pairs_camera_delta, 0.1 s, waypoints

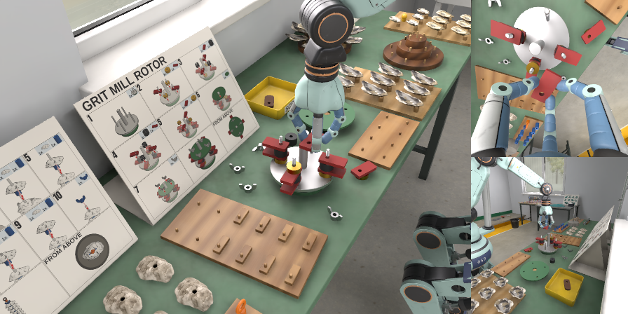R 162 -34 859, 5 77 64, 77 38 -51, 28, tips 0 -27 147, 16 12 144, -17 11 144. Base. Camera 1441, -6 -76 -65

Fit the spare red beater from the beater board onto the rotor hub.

position x=+23 y=-56 z=+70 rotation rx=+0.4 ry=+0.4 rz=+0.1 grip=-15 thumb thumb_x=+0 thumb_y=+12 thumb_z=-5 index index_x=-3 index_y=-8 index_z=-2 middle middle_x=+4 middle_y=-9 middle_z=-3 | base forward=+0 left=-1 turn_left=+0.0
